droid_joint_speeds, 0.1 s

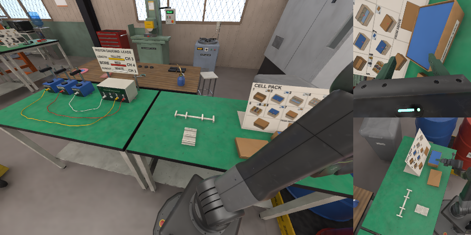R joints 40 29 115 -81 -41 104, 535 -219 128, 82 16 -56, -37 -59 -72, 72. Torso joints 405. Base. Camera -103 49 602, 59 44 -68, 60 -80 0

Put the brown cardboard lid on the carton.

[-0.56, -0.20, 0.20, 0.97, 0.61, -1.46, 0.28, 0.000, 0.000, 0.000, 0.00]
